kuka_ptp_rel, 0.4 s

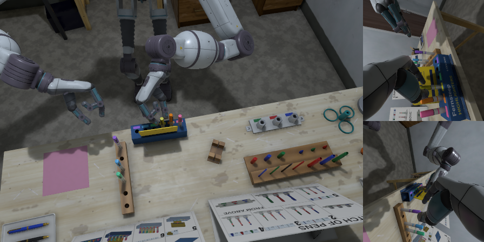R joints 102 56 -71 110 111 -48 -95, 724 -89 185, 60 37 -71, -52 85 0, 16, tips 21 32 153, 23 84 155, 9 54 93. L joints 62 36 -38 130 14 -82 -13, 703 135 126, 58 41 -70, -62 78 -5, 7, tips 22 -39 153, 23 -78 155, 9 -54 87. Torso joints 399. Base. Camera 1138 203 987, -44 1 -90, 1 100 1

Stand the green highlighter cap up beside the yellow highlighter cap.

R: PTP_REL {A1 0.12, A2 -0.08, A3 -0.08, A4 0.11, A5 -0.22, A6 0.03, A7 0.29}
R: GRIP(16.6)
L: PTP_REL {A1 1.04, A2 2.88, A3 3.17, A4 6.51, A5 5.80, A6 -4.44, A7 -0.68}
L: GRIP(7.5)
L: SET_middle({middle_x 0.1, middle_y 0.4, middle_z 5.3})
